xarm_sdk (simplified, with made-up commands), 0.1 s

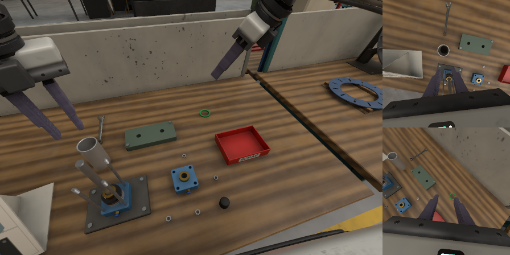R 566 -194 261, 35 35 -87, 71 -70 0, 50. L 430 204 237, 1 0 -100, 41 -91 0, 34. Base. Camera 147 -16 494, 66 -14 -74, -20 -98 0
right.set_servo_cartesian([565.7, -193.6, 260.5, -179.9, -29.9, 45.1])
right.set_gripper_position(333)
left.set_servo_cartesian([429.8, 203.9, 237.2, 179.9, -0.4, 24.3])
left.set_gripper_position(227)
base.move(0.0, 0.0, 0.0)

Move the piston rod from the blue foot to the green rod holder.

right.set_servo_cartesian([565.4, -193.4, 260.5, -180.0, -29.9, 45.1])
left.set_servo_cartesian([382.8, 181.8, 258.1, 180.2, 0.2, 40.5])
left.set_gripper_position(198)
base.move(0.1, 0.1, 0.0)
